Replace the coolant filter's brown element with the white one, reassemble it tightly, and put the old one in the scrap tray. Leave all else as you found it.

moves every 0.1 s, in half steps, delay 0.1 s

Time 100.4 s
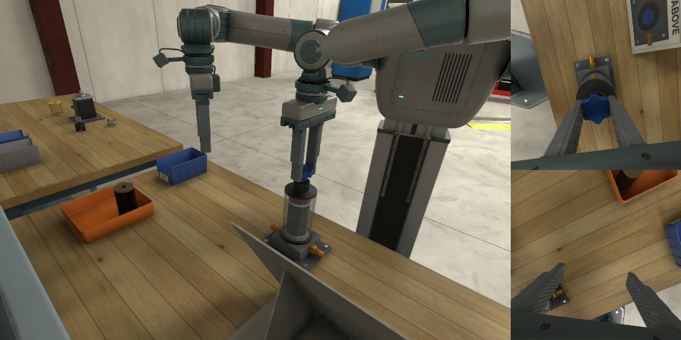C527 R468573428500600500478500598102e470505513 L529581399500600500428500431040e607492371

hold
hold
L504502501500546500500
L504502501500592500500
L504502501500628500500
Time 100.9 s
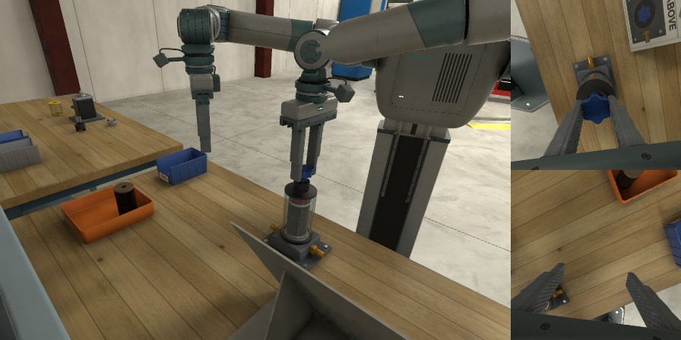C527 R468573428500600500478500598102e470505513 L528581399500600500415500448040e607494371

L504502501500638500500
L504502501500642500500
L504502501500642500500
L504502501500642500500
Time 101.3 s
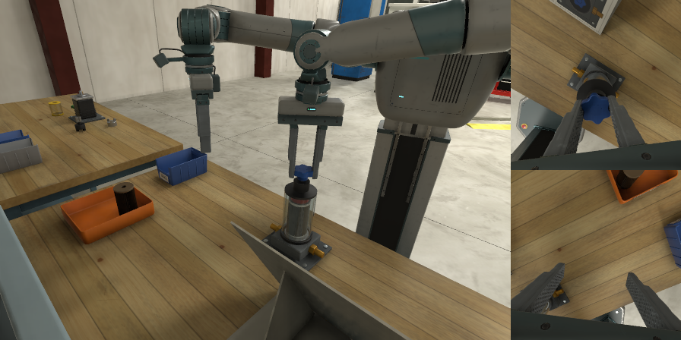C527 R468573428500600500478500598102e470505513 L528581399500600500404500527040e607498369

L506502501500642500500
L506502501500642500500
L506502501500642500500
L508502501500642500500
